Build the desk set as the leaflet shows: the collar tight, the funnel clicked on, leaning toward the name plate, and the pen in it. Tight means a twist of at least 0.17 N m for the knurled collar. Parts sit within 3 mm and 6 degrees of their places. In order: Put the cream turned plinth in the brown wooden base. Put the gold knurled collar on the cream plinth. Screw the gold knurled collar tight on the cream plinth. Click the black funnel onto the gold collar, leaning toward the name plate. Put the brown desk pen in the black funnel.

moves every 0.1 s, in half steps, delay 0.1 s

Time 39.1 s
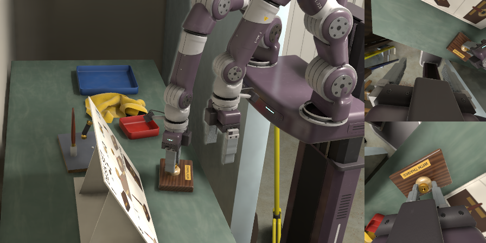C527 R508741633500600500495500400034e527618653 L537699590501600500463500593094e571581601

R502498502500390500466
R502498502500432500500
R502498500498478502500
hold
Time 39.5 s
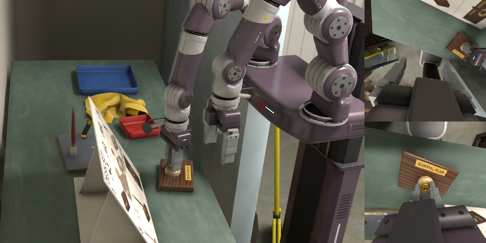C527 R508741634500600500556500417024e527618653 L537699590501600500463500593094e571581601

R502498500500508500500
R500498500500550498500
R500498500500594500500
R500498500500614500500
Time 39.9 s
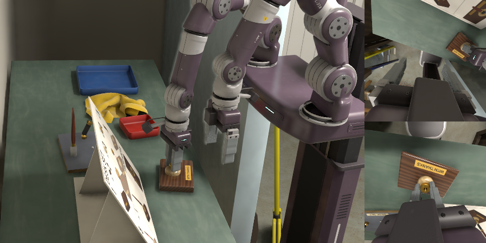C527 R508741634500600500533500405024e527618653 L537699590501600500463500593094e571581601

R498498500500618500500
R498498498500620500500
R498498498500620500500
R496498498500620500500
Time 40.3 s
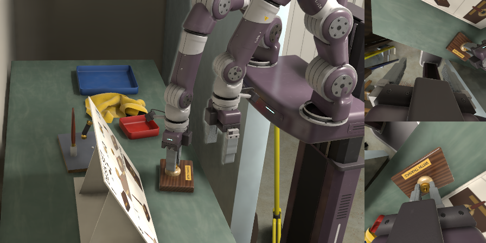C527 R508741634500600500447500415024e527618653 L538699590501600500463500593094e571581601

R496498500498618500500
R496498500498618500500
R498498502500618500500
R500498502500620500500
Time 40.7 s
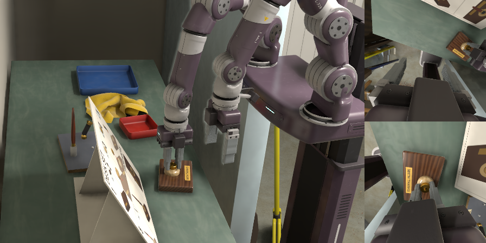C527 R508741634501600500401500488024e527618653 L537699590501600500463500593094e571581601

R500498504500620500500
R500498504500618500500
R502498504500618500500
R502498504500618500500
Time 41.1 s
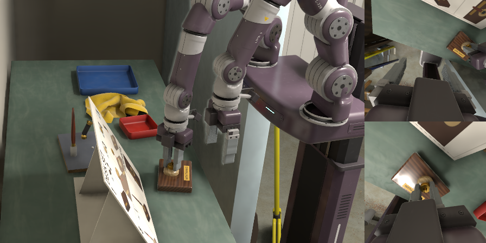C527 R508741634500600500429500570024e527618653 L538699590501600500463500593094e571581601

R502498504500618500500
R504498504500618498500
R504498506498620498500
R506498506498618500500
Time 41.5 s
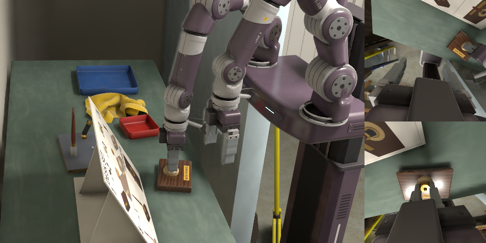C527 R508741634500600500511500599024e527618653 L537699590501600500463500593094e571581601

R506498504500618500500
R506498502500618498500
R506498502500618498500
R506498502500618498500
